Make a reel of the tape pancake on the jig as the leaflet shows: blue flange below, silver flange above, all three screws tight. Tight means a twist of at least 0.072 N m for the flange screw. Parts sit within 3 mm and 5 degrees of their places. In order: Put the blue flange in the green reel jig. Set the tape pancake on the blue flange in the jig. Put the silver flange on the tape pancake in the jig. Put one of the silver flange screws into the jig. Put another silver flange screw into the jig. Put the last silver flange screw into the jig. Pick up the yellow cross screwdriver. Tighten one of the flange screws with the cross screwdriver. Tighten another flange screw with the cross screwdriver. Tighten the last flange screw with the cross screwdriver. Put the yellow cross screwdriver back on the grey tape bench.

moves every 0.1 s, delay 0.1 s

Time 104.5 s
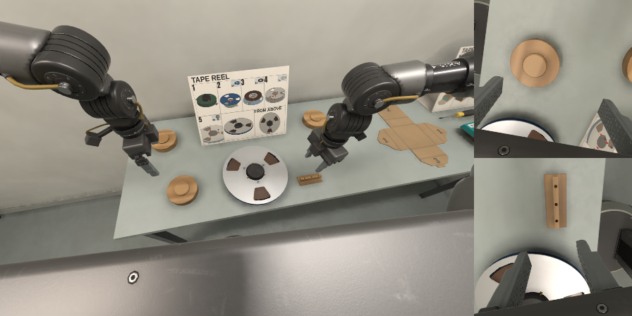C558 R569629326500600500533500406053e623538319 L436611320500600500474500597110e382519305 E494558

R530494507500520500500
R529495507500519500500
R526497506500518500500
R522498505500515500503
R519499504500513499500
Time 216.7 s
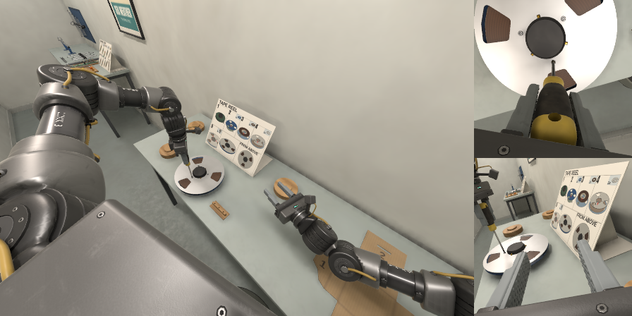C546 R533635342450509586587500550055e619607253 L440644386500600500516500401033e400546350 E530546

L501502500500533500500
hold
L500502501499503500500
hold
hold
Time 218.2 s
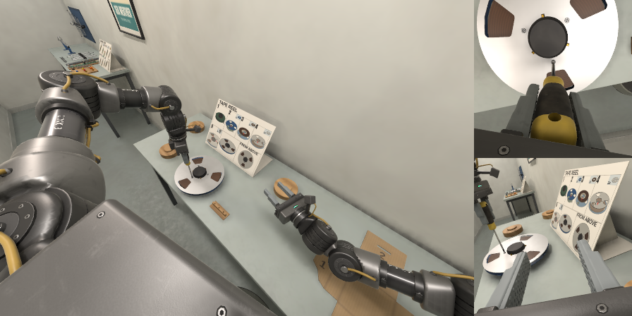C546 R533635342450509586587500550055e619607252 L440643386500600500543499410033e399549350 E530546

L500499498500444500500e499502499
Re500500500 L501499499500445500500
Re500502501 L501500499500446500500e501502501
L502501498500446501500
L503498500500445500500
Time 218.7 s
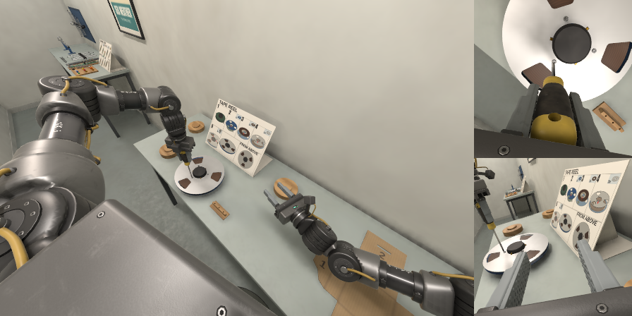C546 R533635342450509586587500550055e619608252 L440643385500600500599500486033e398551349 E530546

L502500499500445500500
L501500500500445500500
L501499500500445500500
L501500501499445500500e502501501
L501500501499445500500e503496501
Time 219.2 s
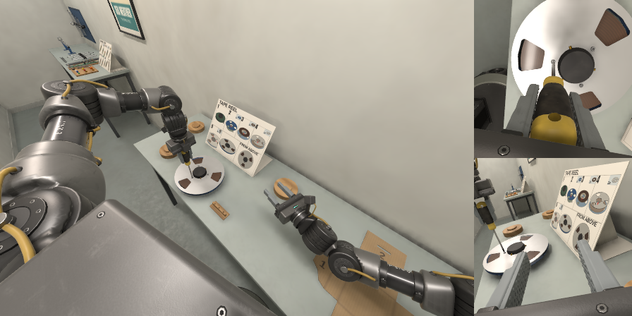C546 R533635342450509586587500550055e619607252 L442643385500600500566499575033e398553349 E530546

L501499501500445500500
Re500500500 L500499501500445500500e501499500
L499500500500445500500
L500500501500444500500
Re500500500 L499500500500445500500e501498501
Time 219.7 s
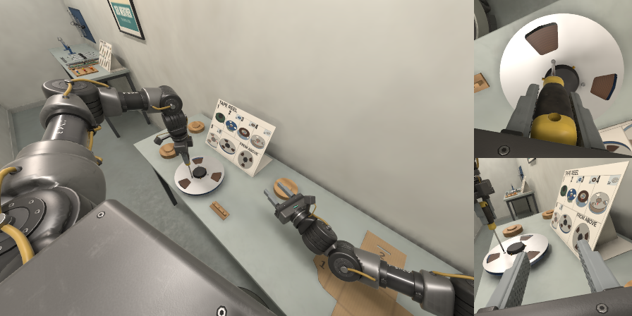C546 R533635342450509586587500550055e619607252 L441644386500600500473500596033e398553350 E530546

L499499502499446500500
L500499501500445500500
L499500499500448500500
L500500500500467500500
Re500500500 L500501499500488500500e501498501
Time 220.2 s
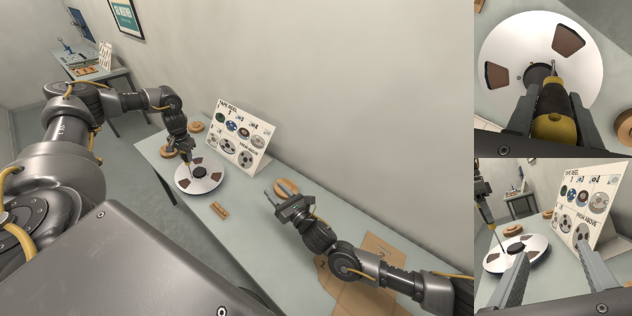C546 R533635342450509586587500550055e619607252 L441644386500600500406500534033e398554349 E530546

L501501500500498500500
L500501500
L500502500
L500503500
hold
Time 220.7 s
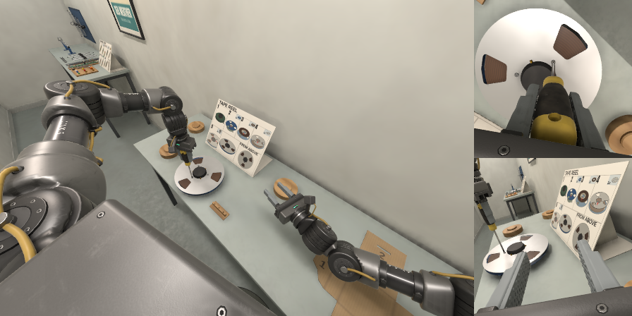C546 R533635342450509586587500550055e619607252 L441645387500600500405500530033e398554350 E530546

L500502499500503500500
L500502499500520500500
L501502499500540500500
L501502500499550500500
L501502500499551500500e501495502
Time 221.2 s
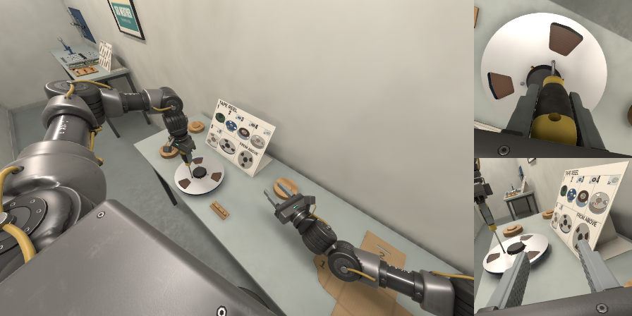C546 R533635342450509586587500550055e619608252 L441645387500600500422500563033e399554350 E530546

L499502498500552499500
L499502498500552499500
L500502498500552500500
L499502499500552500500e503495501
L499502499500552500500
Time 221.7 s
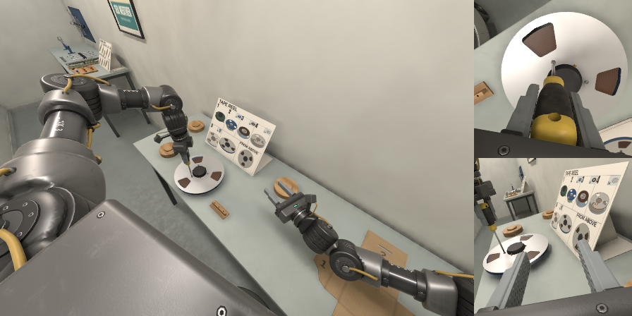C546 R533633342450509586587500550055e619607253 L442643386500600500503500600033e399550350 E530546

L499502499500551500500
L499502499500552500500
L499502499500551500500
L499502499500552500500
L499502500500552500500
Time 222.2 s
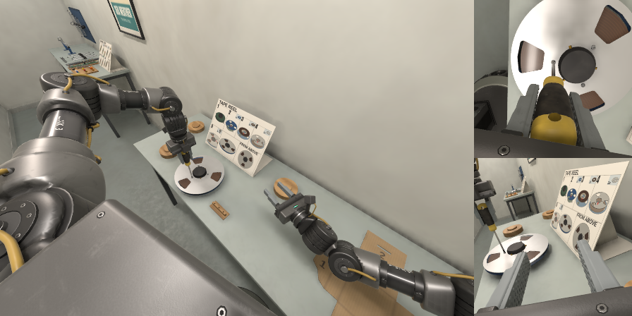C546 R533635342450509586587500550055e619607252 L441644386500600500582500558033e399550350 E530546

L499502500500552500500
L499502500500552500500
L499502500500552500500e502494501
L499502500500551500500
L499502501500552500500
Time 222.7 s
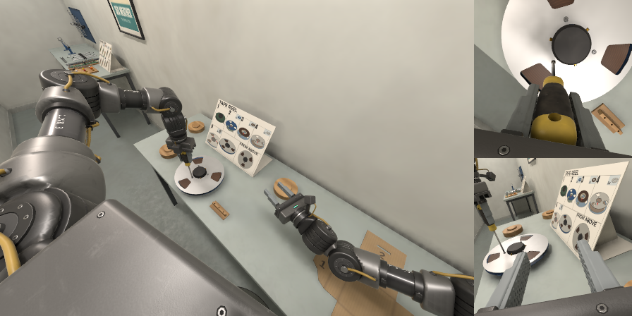C546 R533635342450509586587500550055e619608252 L441645386500600500595500469033e399549350 E530546

L499502501500548500500e500502500
L500502500500531500500
L500502500500512500500
hold
hold
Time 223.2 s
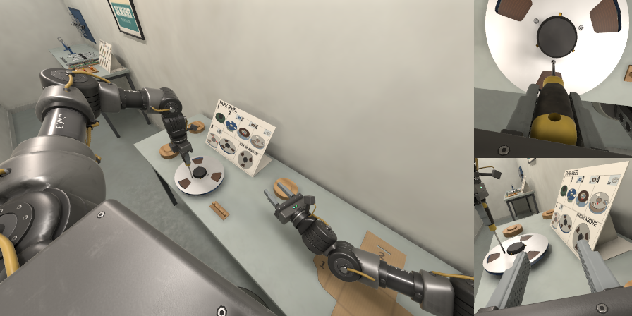C546 R533635342450509586587500550055e619608252 L440645386500600500564500423033e400548350 E530546

L500502500500513500500
L500502500500527500500
L500502500500533500500
L499502500500532499500
L499502501499520499500
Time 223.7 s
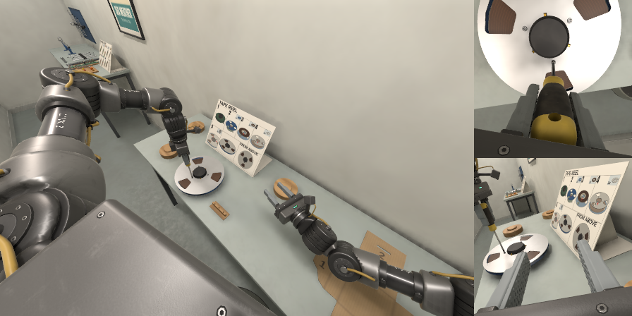C546 R533635342450509586587500550055e619608252 L440645386500600501533501406033e400547350 E530546

L500502501499508500500
hold
hold
L500502500500513500500e497505499
L499502501500527499500
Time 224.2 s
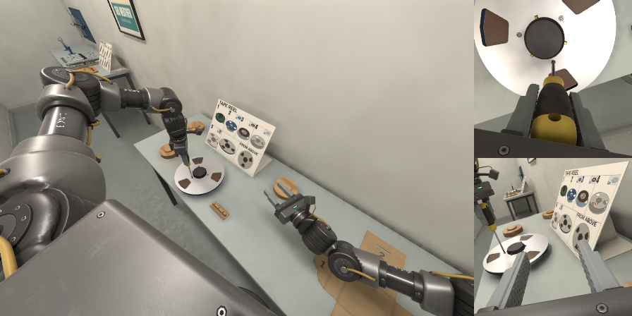C546 R533635342450509586587500550055e618608252 L440645386500600500519500402033e400547351 E530546

L499502501500533499500
L500502500500531500500
L500502500500521500500
hold
hold
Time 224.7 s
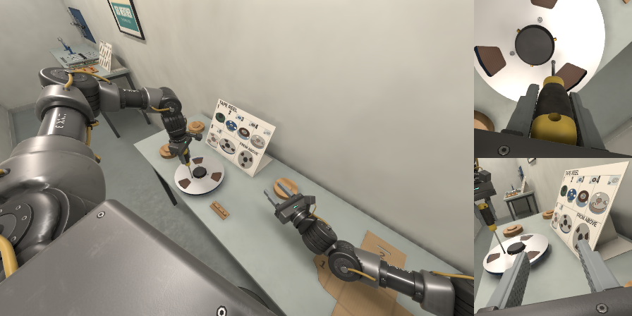C546 R533635342450509586587500550055e619607253 L440645386500600500473500404033e400547350 E530546

hold
L500502500500513500500
L500502500500527500500
L500502501500533500500
L500502501500532500500
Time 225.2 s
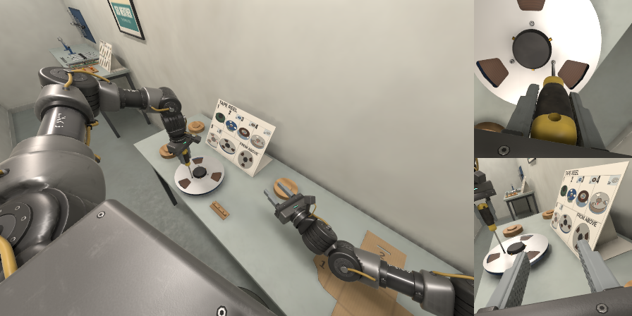C546 R533635342450509586587500550055e619607253 L440645386501600500450501413033e400547350 E530546

L500502500500520500500
L500502500500508500500
hold
hold
L500501500500499500500
L500501500500497500500
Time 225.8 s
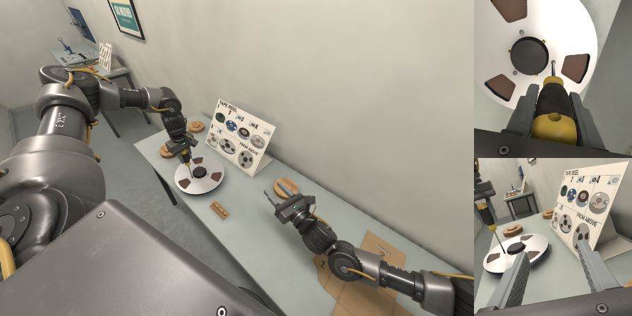C546 R533635342450509586587500550055e619607252 L440645387501600500431501428033e400546350 E530546

L500499500
L500498500
L500496500
L501496500500497501500
L501497499500482501500
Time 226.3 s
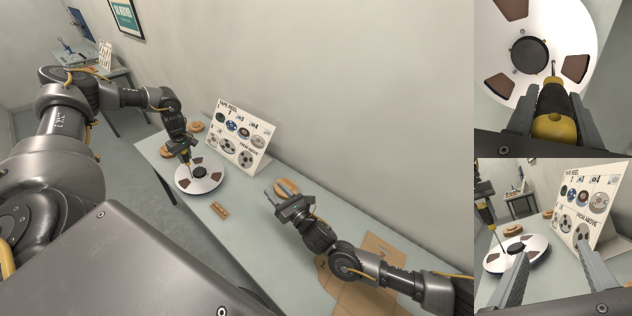C546 R533635342450509586587500550055e619607252 L440644386501600500433501426033e400546350 E530546

L500499499500465500500e500500500
L500500499500455500500
L500500499500452500500
L500500498500451500500
L499499499500451499500
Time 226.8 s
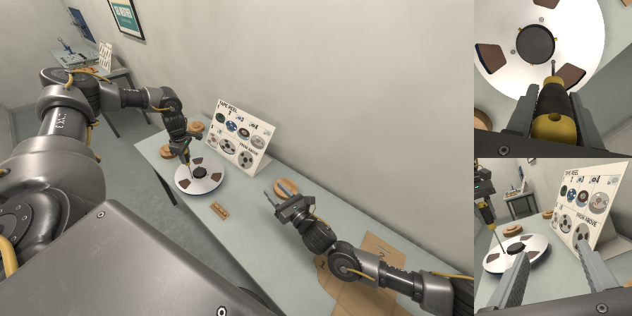C546 R533636342450509586587500550055e619608252 L441644386500600500486500401033e400548350 E530546

L500499499500452500500
L500499499500451500500
L501500498500451500500e500501499
Re501501500 L501500499500451500500
L501499499500451500500e501503500
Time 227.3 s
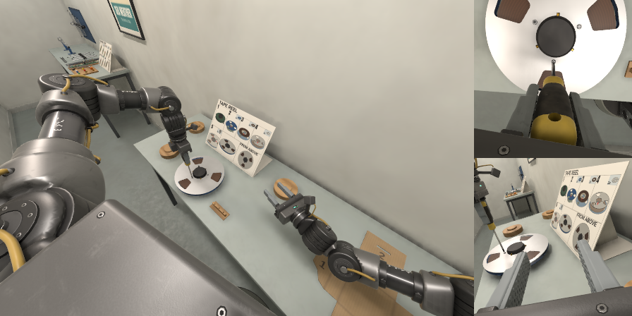C546 R533635342450509586587500550055e619607252 L440643385500600500567500426033e398549349 E530546

L501498499500451500500
L500501498500451500500
L502500500500452500500
L501500501499451500500
L501499501499451500500
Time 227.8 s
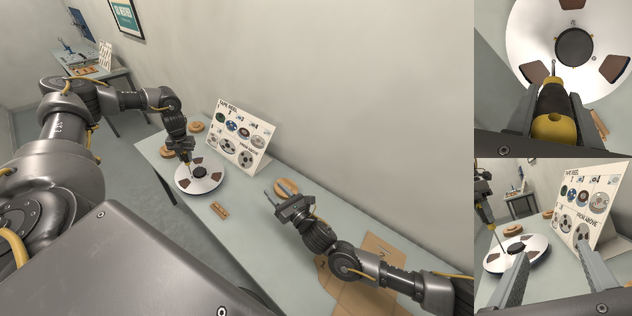C546 R533635342450509586587500550055e619607252 L441644385500600500600500505033e398551349 E530546

Re500500500 L501499500500451500500e500501500
L501500500500454500500
L501500500500471500500
L500501500
L500502500
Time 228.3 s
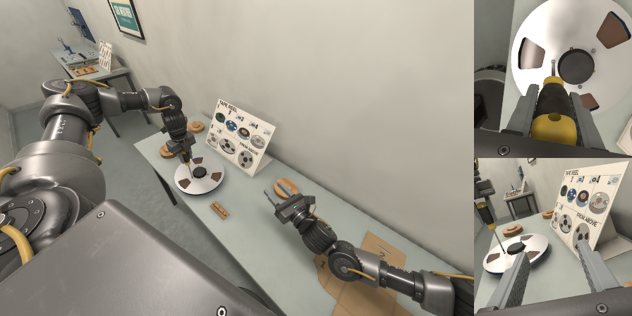C546 R533635342450509586587500550055e619607252 L441644386500600500567500574033e398553349 E530546

L500502500
L500502500
L500502500
hold
L500502500500503500500
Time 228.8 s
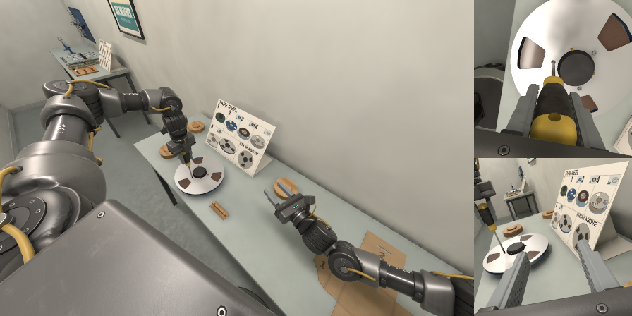C546 R533635342450509586587500550055e619607252 L441645386501600500567500574033e398553350 E530546

L500502500500521500500
L500502500500537500500
L500502500500531500500
hold
hold
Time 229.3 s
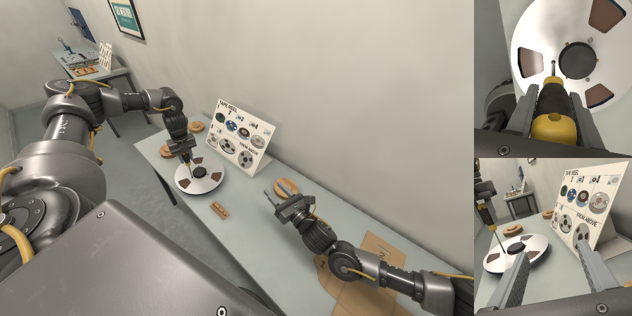C546 R533635342450509586587500550055e619607252 L441645386500600499588500547033e399553350 E530546

hold
L499502498501510499500
L498502498501519499500
L500502500500522500500
L500502501499521500500e503496502
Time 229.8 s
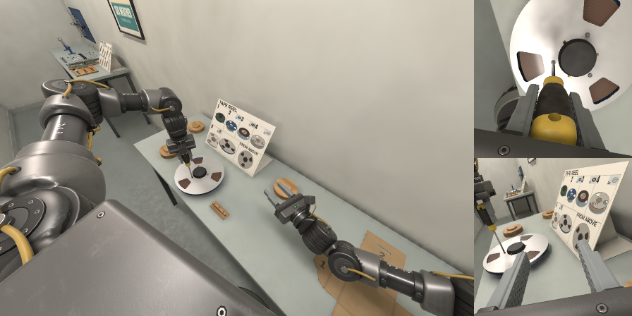C546 R533635342450509586587500550055e619607252 L441645385500600501594499534033e398553349 E530546

L500502500500515500500
hold
L500502500500502500500
hold
hold
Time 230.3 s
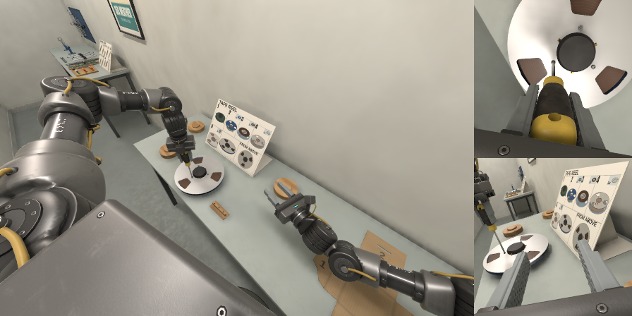C546 R533635342450509586587500550055e619607253 L441644386500600500599500515033e398552350 E530546

L500502500500511500500
L500502500500521500500
L500502500500525500500
L498502500500524499500
L499502500500516499500
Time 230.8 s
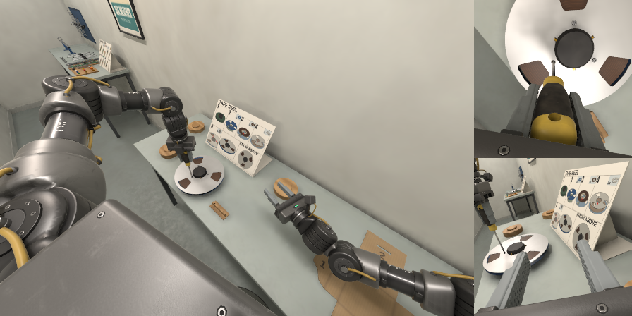C546 R533635342450509586587500550055e619607253 L441644386500600500600500494033e399551350 E530546

L499502500
L500502500500503500500
hold
hold
L500502500500511500500
